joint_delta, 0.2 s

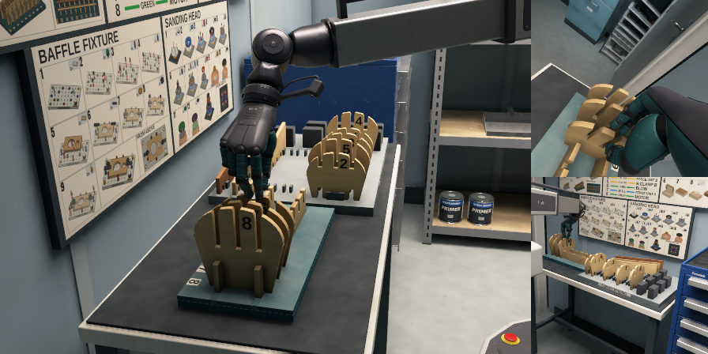R joints -18 84 283 33 -66 -66, 782 349 164, 0 -2 -100, 25 97 -2, 20, tips 15 30 122, 24 65 123, 6 65 123, -8 32 78, -18 32 70. Torso joints 687. Base. Camera 625 1204 518, 16 -92 -36, -99 -15 -4

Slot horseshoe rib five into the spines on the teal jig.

R504515495498485506499t499500500i500501500m500501500r500500499l501500500 B500500500
